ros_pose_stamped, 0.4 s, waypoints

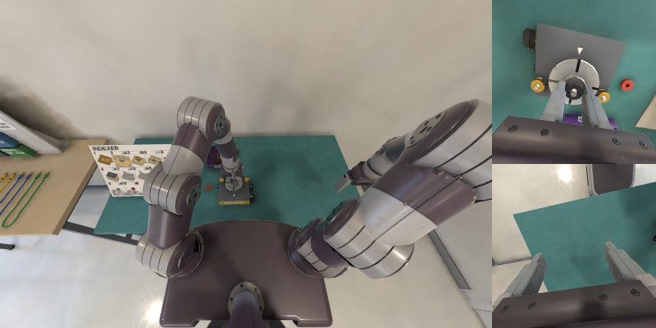R 267 -393 305, 0 0 -100, 0 100 0, 94. L 396 62 127, 0 0 -100, -3 100 0, 29. Base. Head 0 57. Camera 12 -2 865, 54 0 -84, 0 -100 0
right_pose: {position: {x: 0.2667, y: -0.3928, z: 0.3049}, orientation: {x: 0.000, y: 1.000, z: 0.001, w: 0.002}}
right_gripper: {position: 0.0940}
left_pose: {position: {x: 0.3964, y: 0.0621, z: 0.1273}, orientation: {x: -0.017, y: 1.000, z: 0.000, w: 0.000}}
left_gripper: {position: 0.0288}
base: {forward: 0.0000, left: 0.0000, turn_left: 0.000}
head: {pan: -0.002, tilt: 0.995}

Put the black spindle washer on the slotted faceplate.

right_pose: {position: {x: 0.2666, y: -0.3930, z: 0.3048}, orientation: {x: 0.000, y: 1.000, z: 0.001, w: 0.002}}
left_pose: {position: {x: 0.3956, y: 0.0614, z: 0.1180}, orientation: {x: -0.017, y: 1.000, z: -0.001, w: 0.000}}
left_gripper: {position: 0.0237}
base: {forward: 0.0001, left: -0.0002, turn_left: 0.000}
